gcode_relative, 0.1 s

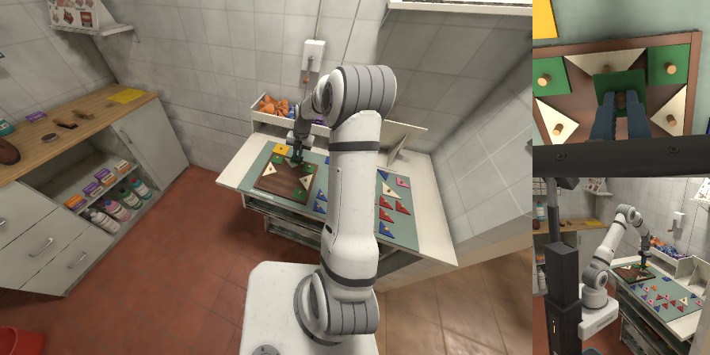R 623 58 88, 0 0 -100, -33 -95 0, 10. Base. Camera 1 156 662, 64 5 -76, 8 -100 0

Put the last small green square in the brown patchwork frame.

G91 G1 X-17.8 Y23.7 Z-0.8 A0.0 B0.0 C0.0 S0.4
